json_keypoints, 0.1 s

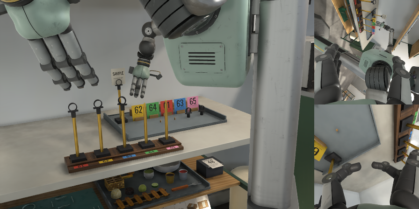R 472 -498 166, 15 34 -93, -40 88 26, 22, tips 0 -21 129, 23 101 131, 0 19 131, -23 101 131. L 206 365 495, 11 -87 -47, 24 -44 87, 126, tips 0 76 145, 23 -74 147, 0 -74 147, -23 -74 147. Base. Camera -89 827 527, 32 -91 -27, -95 -32 -3
{"right": {"points": [453.7, -539.2, 277.2, 480.4, -516.7, 160.5, 463.3, -479.5, 171.4], "thumb": [0.0, -21.4, 128.7], "index": [23.0, 100.6, 131.0], "middle": [0.0, 18.7, 130.9], "ring": [-23.0, 100.8, 130.8]}, "left": {"points": [193.2, 470.4, 552.2, 223.6, 333.3, 558.7, 188.8, 397.5, 432.1], "thumb": [0.0, 75.7, 144.9], "index": [23.0, -74.0, 146.6], "middle": [0.0, -74.0, 146.6], "ring": [-23.0, -74.0, 146.6]}, "base": [0.0, 0.0, 0.000]}

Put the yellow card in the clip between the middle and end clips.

{"right": {"points": [452.9, -544.5, 276.7, 480.8, -530.8, 158.9, 459.4, -494.7, 165.7], "thumb": [0.0, -21.3, 128.7], "index": [23.0, 103.0, 128.7], "middle": [0.0, 18.8, 130.9], "ring": [-23.0, 103.2, 128.5]}, "left": {"points": [193.6, 470.4, 552.0, 224.0, 333.4, 558.6, 189.2, 397.5, 432.0], "index": [23.0, -74.1, 146.5], "middle": [0.0, -74.1, 146.5], "ring": [-23.0, -74.1, 146.5]}, "base": [0.0, -0.1, 0.000]}
